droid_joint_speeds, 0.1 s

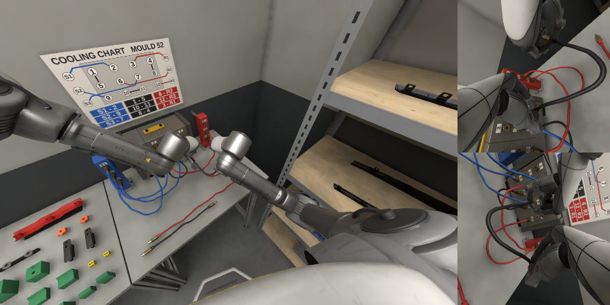R joints 23 21 -33 123 2 -90 -6, 604 -164 192, 35 -39 -85, 75 66 1, 0, tips 18 39 123, 19 60 124, 7 49 67, -11 47 60. L joints 100 33 -123 111 26 -51 86, 637 -1 188, 28 30 -91, -71 70 1, 0, tips 18 -39 122, 20 -60 124, 7 -49 68, -12 -47 60. Torso joints 874. Base. Camera 133 -27 713, 65 -22 -73, -32 -95 0

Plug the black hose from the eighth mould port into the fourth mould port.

[0.06, -0.01, 0.02, 0.01, 0.03, -0.07, 0.00, 1.00, 0.000, 0.000, 0.000, 0.000, 0.000, 0.000, 0.000, 0.000, 0.000, 0.000, 0.000, 0.000, 0.09, 0.01, 0.00, -0.06, 0.16, 0.17, -0.15, 1.00, 0.000, 0.000, 0.000, 0.000, -0.011, 0.011, 0.000, 0.000, 0.000, 0.000, 0.000, 0.000, 0.000, 0.000, 0.000, 0.00]
